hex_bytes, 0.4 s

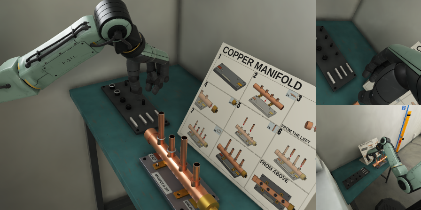R -33 468 802, 0 100 -1, 61 1 79, 31, tips 20 31 149, 31 81 150, 8 82 150, -13 49 80. Base. Camera 641, 0 54 84, 100 0 0

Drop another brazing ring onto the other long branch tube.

BFEA1C962800800800B92800800800800800800800800800800800800800800800
